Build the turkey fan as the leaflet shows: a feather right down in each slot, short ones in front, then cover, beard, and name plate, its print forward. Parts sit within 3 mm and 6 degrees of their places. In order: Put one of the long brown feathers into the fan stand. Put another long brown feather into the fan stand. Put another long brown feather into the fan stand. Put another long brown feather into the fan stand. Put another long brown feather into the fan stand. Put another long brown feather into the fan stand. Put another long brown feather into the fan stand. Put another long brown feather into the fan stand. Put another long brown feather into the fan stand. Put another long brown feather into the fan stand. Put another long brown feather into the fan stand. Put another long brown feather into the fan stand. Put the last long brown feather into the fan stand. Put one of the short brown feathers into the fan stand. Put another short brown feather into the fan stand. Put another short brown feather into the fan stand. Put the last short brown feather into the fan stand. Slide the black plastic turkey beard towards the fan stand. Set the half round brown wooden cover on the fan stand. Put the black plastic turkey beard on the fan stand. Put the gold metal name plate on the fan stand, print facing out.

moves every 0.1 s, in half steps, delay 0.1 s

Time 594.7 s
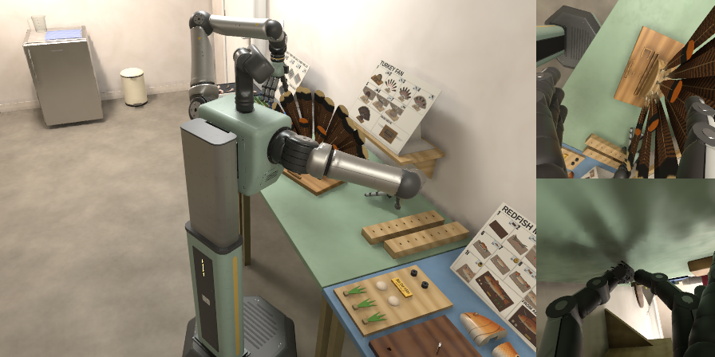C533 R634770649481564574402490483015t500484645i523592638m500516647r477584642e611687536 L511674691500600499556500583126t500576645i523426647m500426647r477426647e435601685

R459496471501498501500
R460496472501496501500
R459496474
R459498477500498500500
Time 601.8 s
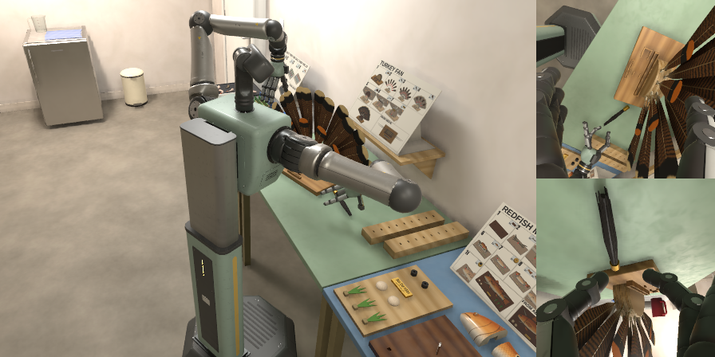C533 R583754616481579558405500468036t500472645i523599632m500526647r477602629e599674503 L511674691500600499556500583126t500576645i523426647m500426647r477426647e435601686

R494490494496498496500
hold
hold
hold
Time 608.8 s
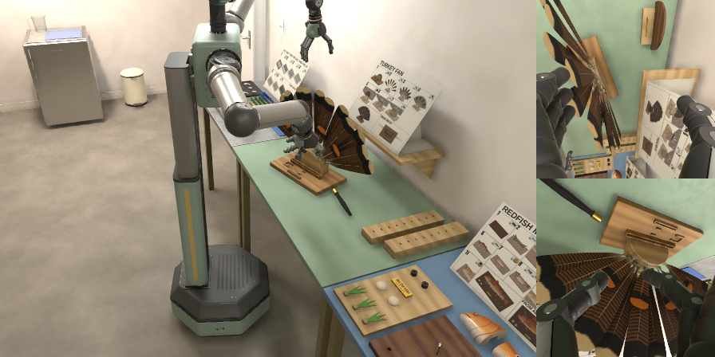C533 R545710628524581553408501539036t500472645i523599632m500526647r477602629e482631534 L560648746516599506593483531111t500566645i523437647m500437647r477437647e488566786

L549562545503494489500t500491500i500511500m500511500r500511500
L547566543501496493500t500493500i500510500m500510500r500510500e540550522
L546570545500496497500t500494500i500505500m500505500r500505500
L544574543500498500500t500494499i500505500m500505500r500505500e543558516
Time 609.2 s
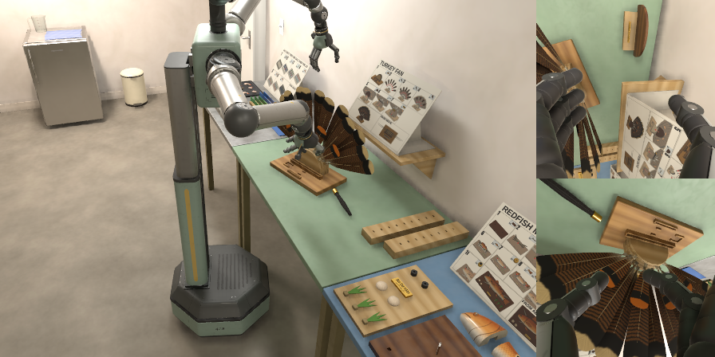C533 R545710628524581553408502539036t500472645i523599632m500526647r477602629e482631534 L571662755522597508591477535090t500556645i523449647m500449647r477449647e495574790

L543574539499500501500t500493499i500505500m500505500r500505500e544560512
L542576538499500504500t500492500i500505500m500505500r500505500e545564511
L542574538497500506500t500491500i500506500m500506500r500506500
L542574538497500506500t500491500i500505500m500505500r500505500e542564499
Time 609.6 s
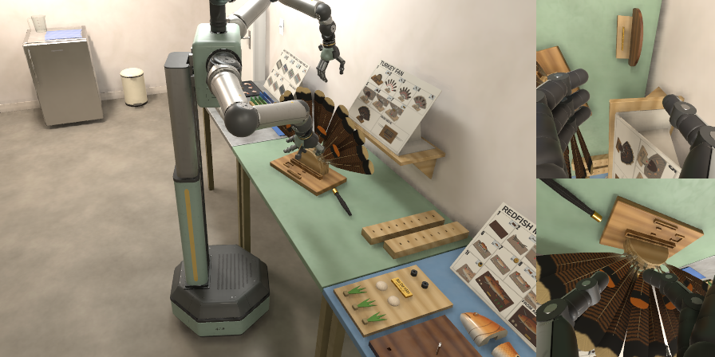C533 R545710628524581553408502539036t500472645i523599632m500526647r477602629e482631534 L583681765518598507591481536076t500548645i523455647m500455647r477455647e506590793

L542574535499500504500t500492500i500506500m500506500r500506500
L537576533499500504500t500493500i500505500m500505500r500505500
L532568528497500503500t500496500i500505500m500505500r500505500e537554488
L524564524497500503500t500496500i500505500m500505500r500505500
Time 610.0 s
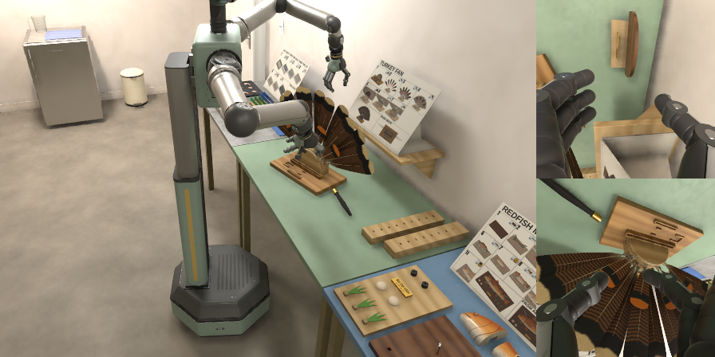C533 R545710628524581553408502539036t500472645i523599632m500526647r477602629e481632534 L590695771514599506592485536063t500541645i523460647m500460647r477460647e513599792

L521560518499500504500t500495500i500505500m500505500r500505500e531558488
L517554514499500504500t500495500i500505500m500505500r500505500
L514550511t500495500i500505500m500505500r500505500
L511544508499500501500t500498500i500501500m500501500r500501500
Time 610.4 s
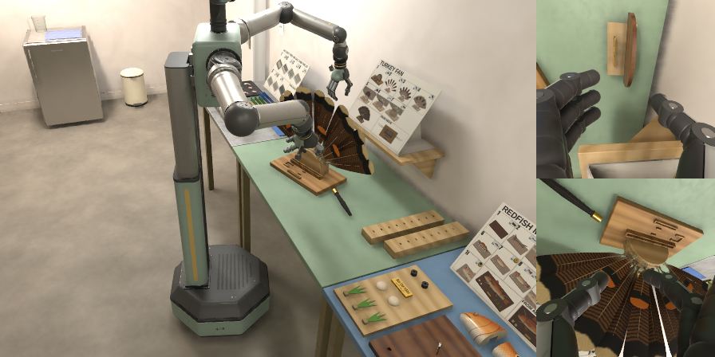C533 R545710628524581553408502539036t500472645i523599632m500526647r477602629e481631534 L595708775511599504593489536053t500536645i523466647m500466647r477466647e519610790

L507542507t500491498i500504499m500504499r500504499
L507536504499500501500t500499500i500501500m500501500r500501500
L506534503499500504500t500499500
L506534503t500492499i500505500m500505500r500505500
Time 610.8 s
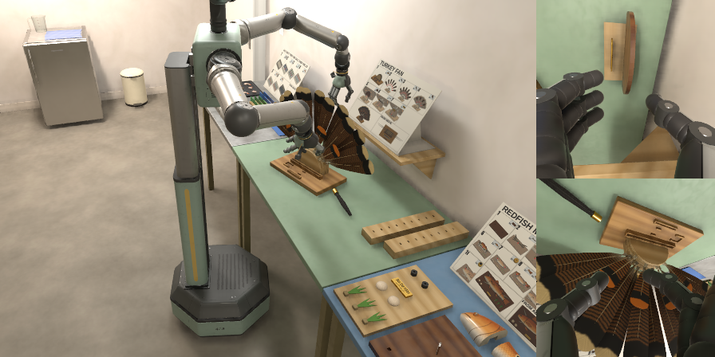C533 R545710628524581553408502539036t500472645i523599632m500526647r477602629e481631534 L598718776508600503593492536046t500532645i523468646m500468646r477468646e524618785

L506534503499500501500t500499500i500501500m500501500r500501500
L506532503499500501500
L504534504t500494499i500503500m500503500r500503500
L504534504499500501500t500500501i500501500m500501500r500501500
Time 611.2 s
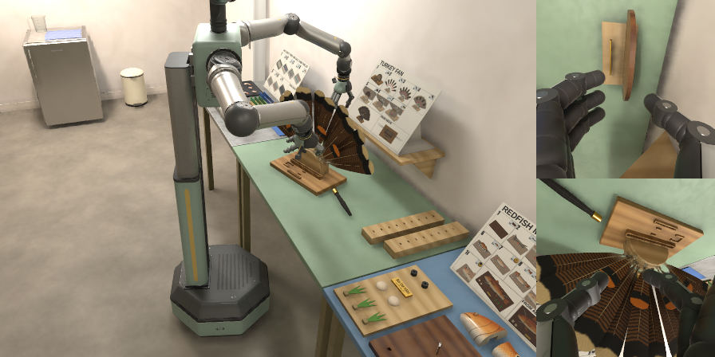C533 R545710628524581553408502539036t500472645i523599632m500526647r477602629e481631534 L600726776506600502593493537041t500529644i523470646m500470646r477470646e527623781

L504534504499500504500
L504532504t500494499i500504500m500504500r500504500
L504530504t500500501i500501500m500501500r500501500
L503524503499500501500t500498500
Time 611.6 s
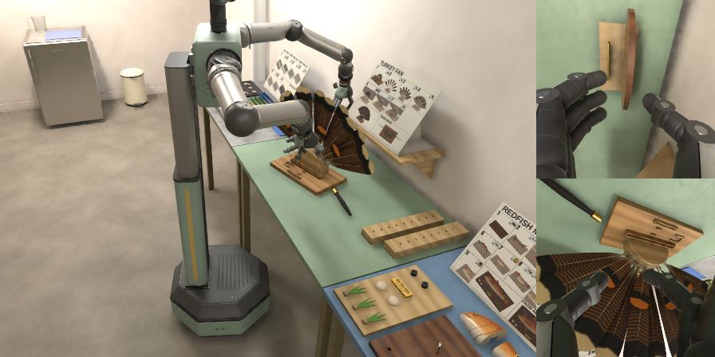C533 R545710628524581553408502539036t500472645i523599632m500526647r477602629e481631534 L601733777504600502593496537035t500526645i523473646m500473646r477473646e529628777

L500516503t500502500i500501500m500501500r500501500e510530479
L499508501i500501500m500501500r500501500
L496502501
Lt500501500
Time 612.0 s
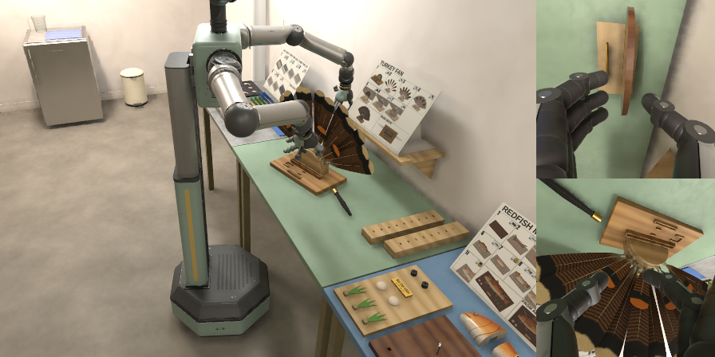C533 R545710628524581553408501539036t500472645i523599632m500526647r477602629e481631534 L602736777503600501593497537035t500527645i523474646m500474646r477474646e530633774

hold
hold
hold
L497498500
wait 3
L497502500
L497506500t500499500i500501500m500501500r500501500
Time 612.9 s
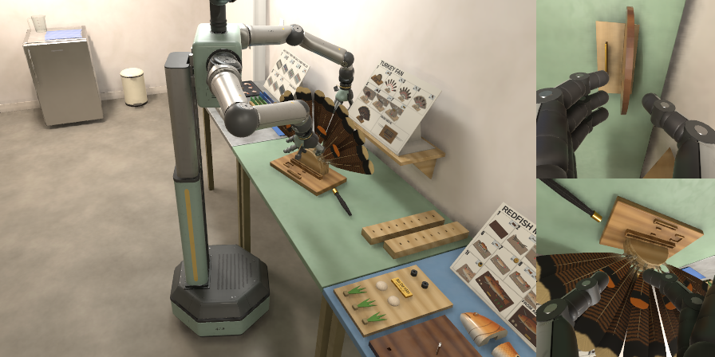C533 R545710628524581553408501539036t500472645i523599632m500526647r477602629e481631534 L602736777503600501593497537036t500527645i523474646m500474646r477474646e531633774

L497514500501500499500t500497500
L497518500501500496500t500499500
L496524499501500496500t500497500i500501500m500501500r500501500
L497526500501500496500t500491497i500505499m500505499r500505499
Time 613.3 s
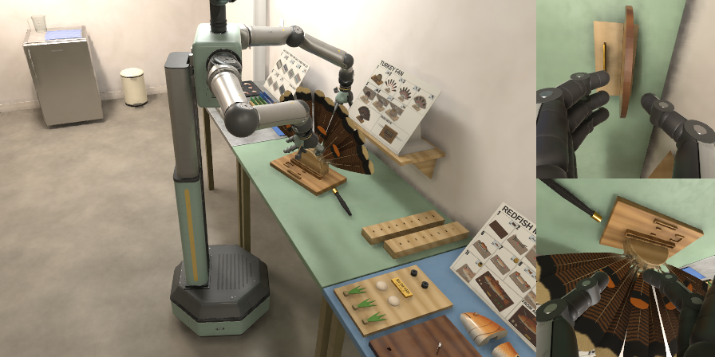C533 R545710628524581553408501539036t500472645i523599632m500526647r477602629e481631534 L602739777505600502593495537033t500526645i523475646m500475646r477475646e530635774

L499524501t500498500i500502500m500502500r500502500
L499520501t500496499i500502500m500502500r500502500
L497518500t500488497i500506499m500506499r500506499
L497516500t500500501i500502500m500502500r500502500
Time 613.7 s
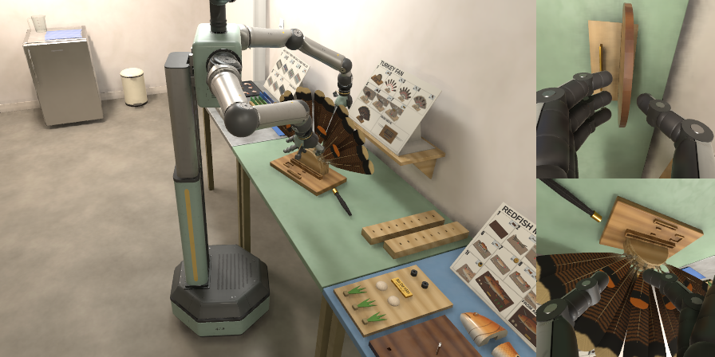C533 R545710628524581553408502539036t500472645i523599632m500526647r477602629e481631534 L603745777506600502593494536026t500521644i523478646m500478646r477478646e531638773

L497512500t500501501i500500501m500500501r500500501
L496510499t500495499i500504500m500504500r500504500
Lt500503502i500501501m500501501r500501501
Lt500495499i500503499m500503499r500503499
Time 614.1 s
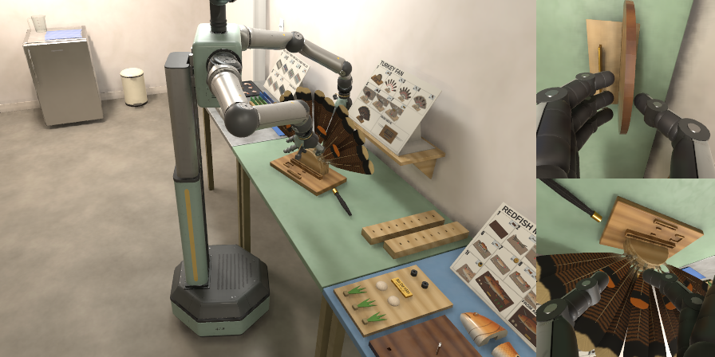C533 R545710628524581553408501539036t500472645i523599632m500526647r477602629e481631534 L603748777506600502593494536020t500518644i523480646m500480646r477480646e531640772

Lt500505501i500499500m500499500r500499500
Lt500504501
Lt500502501i500500501m500500501r500500501
L499498504t500499500
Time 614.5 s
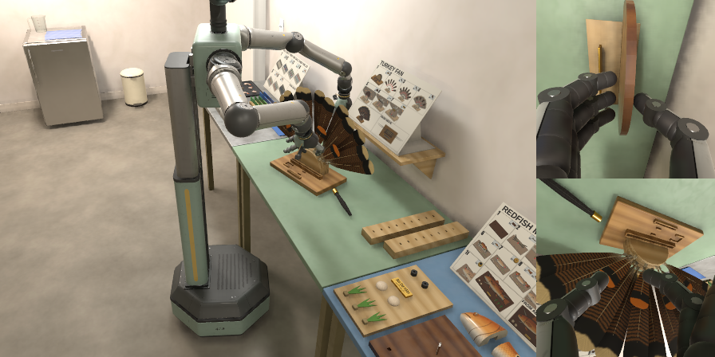C533 R545710628524581553408501539036t500472645i523599632m500526647r477602629e481631534 L603748777506600502593493536020t500519644i523481646m500481646r477481646e531640772

L500498503t500492498i500503499m500503499r500503499
L499498501t500498500i500502500m500502500r500502500
Lt500497501i500505500m500505500r500505500
Lt500498501
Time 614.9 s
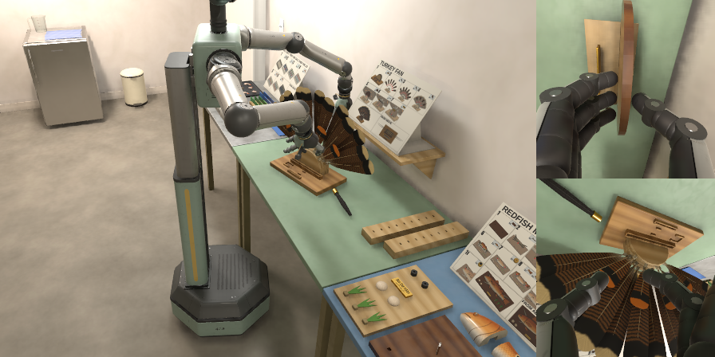C533 R545710628524581553408501539036t500472645i523599632m500526647r477602629e481631534 L603748777506600502593493536015t500516644i523483646m500483646r477483646e531641771

Lt500497501i500505500m500505500r500505500
Lt500495500i500505500m500505500r500505500
Lt500495500i500505500m500505500r500505500
L497498500t500499500i500505500m500505500r500505500
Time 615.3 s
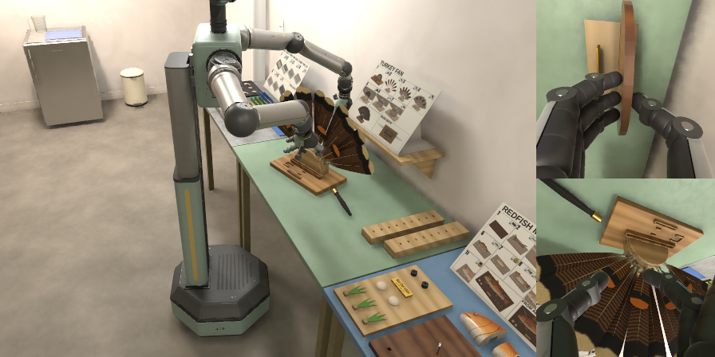C533 R545710628524581553408502539036t500472645i523599632m500526647r477602629e481631534 L603748777506600502593493536008t500513645i523488647m500488647r477488647e531641771

Lt500494497i500503498m500503498r500503498
Lt500486493i500506497m500506497r500506497
Lt500478488i500509495m500509495r500509495
Li500510496
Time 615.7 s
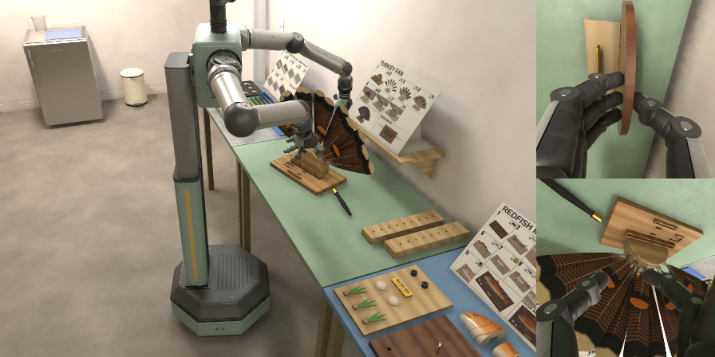C533 R545710628524581553408501539036t500472645i523599632m500526647r477602629e481631534 L603748777506600502593493536005t500512645i523490646m500490646r477490646e531641771

Lm500510496r500510496
Lt500480490i500510496
hold
hold
L496496501
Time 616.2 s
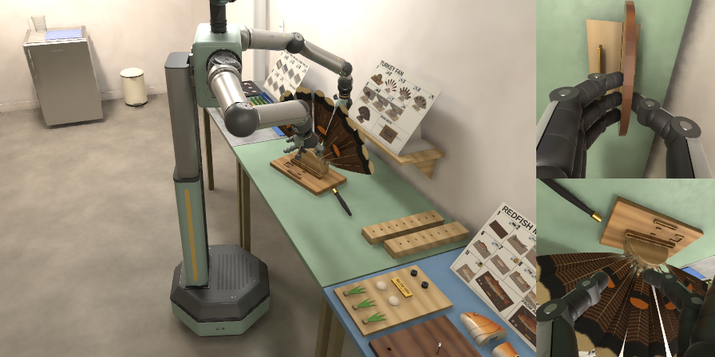C533 R545710628524581553408501539036t500472645i523599632m500526647r477602629e481631534 L603748777506600502593494536004t500511644i523490646m500490646r477490646e531641771

L496492501
L496490501
L497488500
L497488500
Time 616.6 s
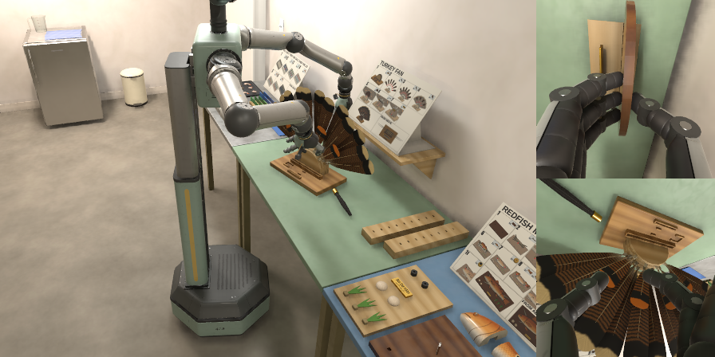C533 R545710628524581553408501539036t500472645i523599632m500526647r477602629e481631534 L603747777506600502593494536004t500511644i523490646m500490646r477490646e531640771

L496488501
L494486500
L494486500
L496486501
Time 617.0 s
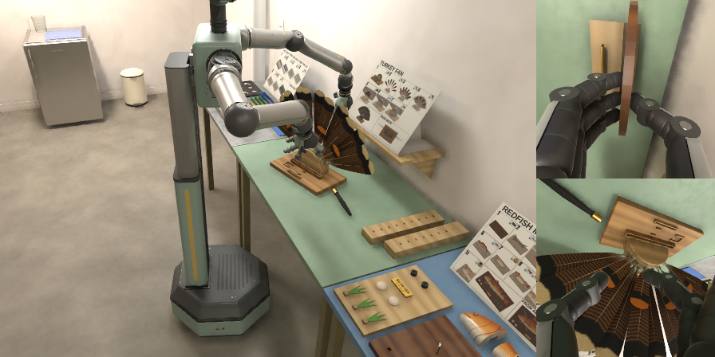C533 R545710628524581553408501539036t500472645i523599632m500526647r477602629e481631534 L603745777506600502593493536004t500511644i523490646m500490646r477489647e531638772

L497488500
L497488500
L496488499
L496490501t500482491i500511495m500511495r500512495
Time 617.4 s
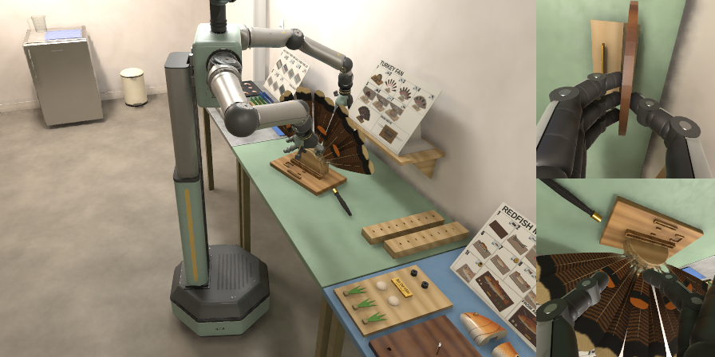C533 R545710628524581553408501539036t500472645i523599632m500526647r477602629e481631534 L603742777506600502593493536004t500511644i523490646m500489647r477489647e531636774

L496494501
hold
hold
L494492500
L494488500501500499500
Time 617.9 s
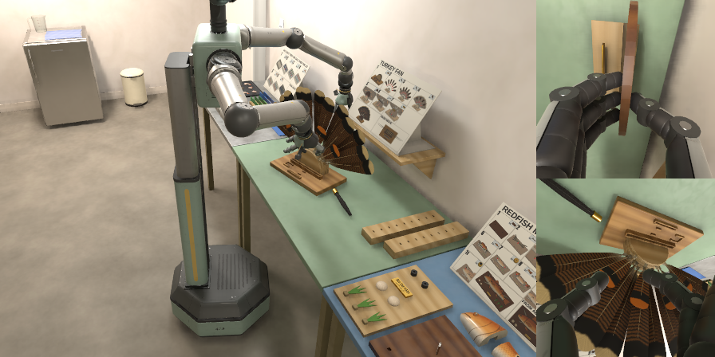C533 R545710628524581553408501539036t500472645i523599632m500526647r477602629e481631534 L603741777506600502593493536004t500511644i523490646m500490646r477490647e530636774

L493480502
L492476500
L490468499500500497500
L487464499
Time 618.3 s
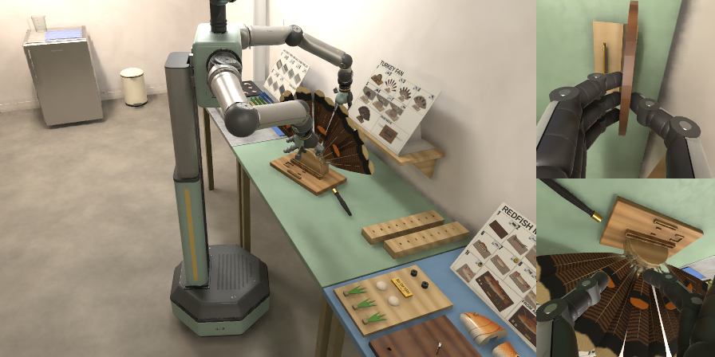C533 R545710628524581553408501539036t500472645i523599632m500526647r477602629e481631534 L602738777507600503593492536004t500511644i523490646m500490646r477490647e529632778

L487456502500500497500
L486452500500500497500
L484444499501500496500
L484438499
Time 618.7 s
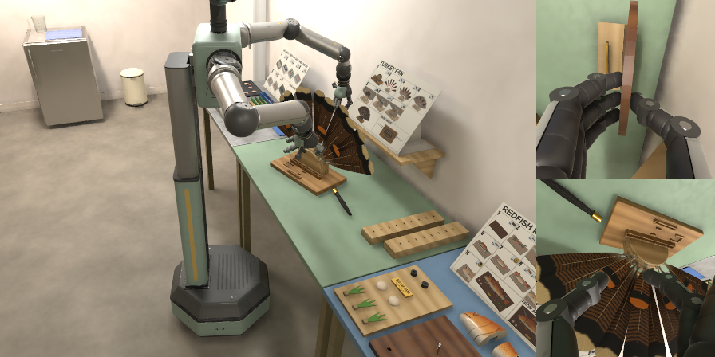C533 R545710628524581553408501539036t500472645i523599632m500526647r477602629e481631534 L600730777509600503593490536004t500511644i523490646m500490646r477490647e526627783

L482432499503498497500
L479428496501498496500
L477422492503500494500
L476418490503500494500
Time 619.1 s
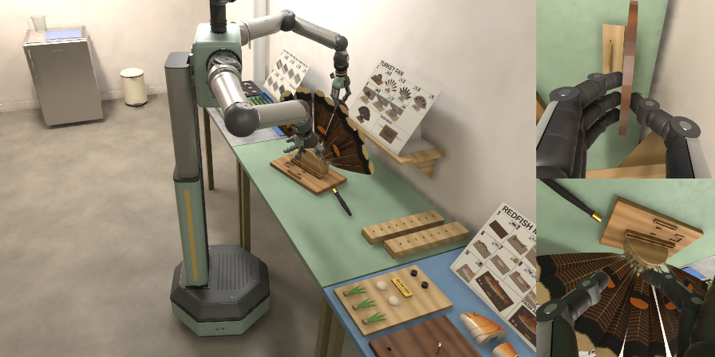C533 R545710628524581553408501539036t500472645i523599632m500526647r477602629e481631534 L597716777512599505592487537004t500511644i523490646m500490646r477490647e520618790

L476420488503500494500e475456517
L474422486501500493500
L471424483501500493500
L470424482504500493500
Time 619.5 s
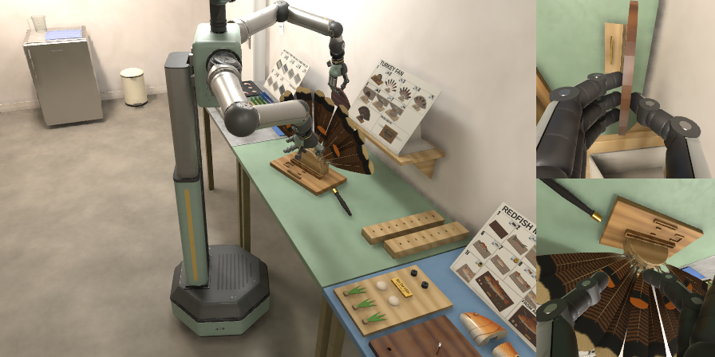C533 R545710628524581553408501539036t500472645i523599632m500526647r477602629e481631534 L592697774518598507591480536003t500511644i523490646m500490646r477490647e511607797

L471426481504500493500e476452505
L473426479503500491500e475446500
L471424481503500491500e475450500
L470424479503500494500e473450496
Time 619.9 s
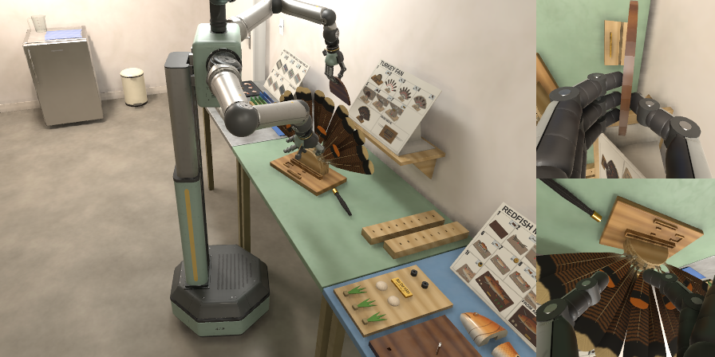C533 R545710628524581553408501539036t500472645i523599632m500526647r477602629e481631534 L587683770524597509590474536003t500511644i523490646m500490646r477490647e507599798

L470426479503500494500e474446492
L470428476503500494500e473444488
L468430469503500494500
L466434464503500494500e477452483
